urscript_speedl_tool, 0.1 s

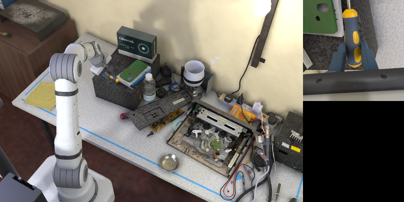R -228 1234 1204, 22 94 25, -58 34 -74, 26. Camera 1476, -1 77 64, 100 1 0

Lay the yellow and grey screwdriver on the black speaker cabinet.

speedl(in_tool([-0.140, -0.032, 0.097, 0.00, 0.00, 0.00]), a=5)
rq_move(254)
